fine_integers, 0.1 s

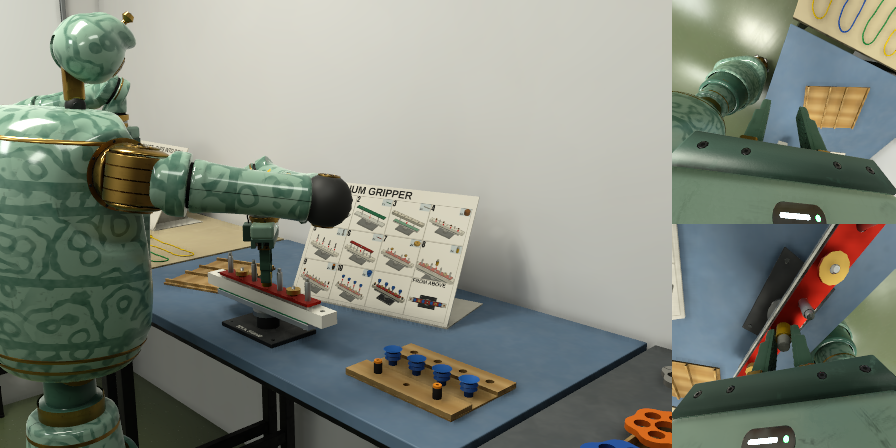R 394 -113 123, 1 1 -100, -66 -75 -1, 20. L 283 345 289, -1 -1 -100, 98 18 -1, 37. Base. Camera -466 -1358 586, 63 74 -23, 76 -65 -1
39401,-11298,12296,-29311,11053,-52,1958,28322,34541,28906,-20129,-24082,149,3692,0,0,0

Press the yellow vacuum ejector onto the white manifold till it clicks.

39443,-11283,11906,-29329,11063,-47,37,28311,34511,28917,-20128,-24082,146,3692,-1,-3,0
